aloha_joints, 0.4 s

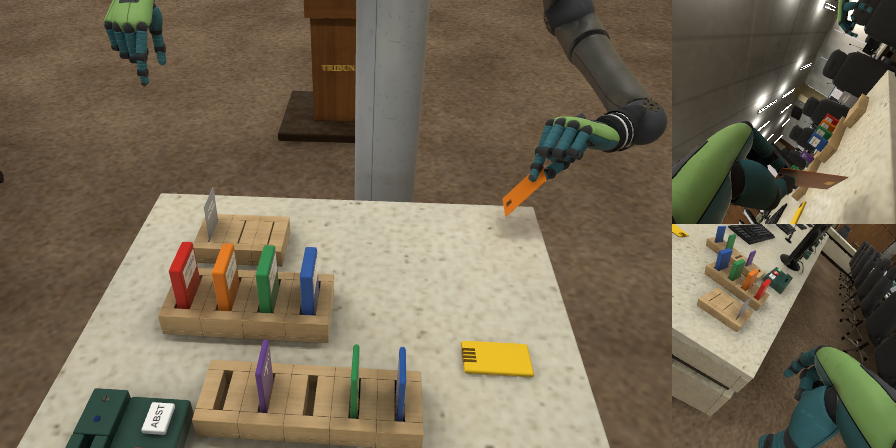R joints 42 101 -79 135 31 -31 62, 347 -368 190, 1 4 -100, 99 13 2, 51, tips 15 2 124, 15 92 125, 6 44 74, -10 40 66, -21 39 59. L joints -18 20 18 91 120 -66 -121, 418 287 94, 69 -47 -56, -19 62 -76, 0, tips 14 -41 123, 17 -50 125, 6 -45 63, -10 -42 56, -22 -42 51. Camera 1225 152 581, -78 -18 -60, -21 98 -1
[-0.306, 0.347, 0.317, 1.583, 2.087, -1.151, -2.107, 0.00, 0.014, -0.041, 0.123, 0.017, -0.050, 0.125, 0.006, -0.045, 0.063, -0.010, -0.042, 0.056, -0.022, -0.042, 0.051, 0.738, 1.767, -1.382, 2.357, 0.537, -0.533, 1.091, 0.54, 0.015, 0.002, 0.124, 0.015, 0.092, 0.125, 0.006, 0.044, 0.074, -0.010, 0.040, 0.066, -0.021, 0.039, 0.059]

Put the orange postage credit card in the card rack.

[-0.315, 0.334, 0.255, 1.690, 1.990, -1.035, -2.048, 0.00, 0.019, -0.066, 0.112, 0.022, -0.023, 0.111, 0.006, -0.044, 0.064, -0.010, -0.042, 0.056, -0.021, -0.041, 0.051, 0.739, 1.766, -1.382, 2.358, 0.537, -0.534, 1.091, 0.54, 0.014, 0.001, 0.124, 0.015, 0.092, 0.125, 0.006, 0.044, 0.074, -0.010, 0.040, 0.066, -0.022, 0.039, 0.059]
